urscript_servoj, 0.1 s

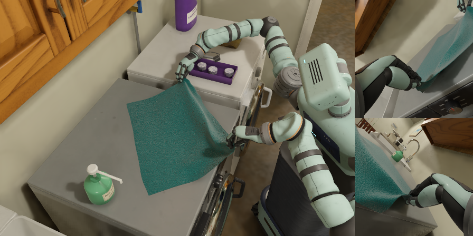R joints 117 134 -93 114 146 -34 -28, 531 -450 68, 45 18 -88, 82 32 48, 0, tips 13 33 105, 18 42 105, 5 42 106. L joints 119 56 -55 124 89 -90 92, 527 -24 123, 30 -22 -93, -76 54 -37, 0, tips 11 -35 105, 17 -42 105, 5 -42 106. Torso joints 54. Camera 893 501 892, -23 -65 -72, -93 36 -3
servoj([2.0507, 2.3375, -1.6154, 1.9836, 2.5529, -0.5977, -0.4895]) # right
rq_move(255) # right
set_thumb([0.013, 0.033, 0.105]) # right
set_index([0.018, 0.042, 0.105]) # right
set_middle([0.005, 0.042, 0.106]) # right
servoj([2.0838, 0.9778, -0.9549, 2.1687, 1.5486, -1.5789, 1.6058]) # left
rq_move(255) # left
set_thumb([0.011, -0.035, 0.105]) # left
set_index([0.017, -0.042, 0.105]) # left
set_middle([0.005, -0.042, 0.106]) # left
set_torso([0.054])

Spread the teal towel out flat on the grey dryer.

servoj([2.0476, 2.3221, -1.6326, 1.9764, 2.5596, -0.6162, -0.5061]) # right
set_thumb([0.015, 0.057, 0.096]) # right
set_index([0.016, 0.027, 0.099]) # right
set_middle([0.004, 0.035, 0.102]) # right
servoj([2.0575, 0.9839, -0.9706, 2.2050, 1.5959, -1.5693, 1.5800]) # left
set_thumb([0.015, -0.056, 0.096]) # left
set_index([0.016, -0.027, 0.098]) # left
set_middle([0.004, -0.033, 0.102]) # left
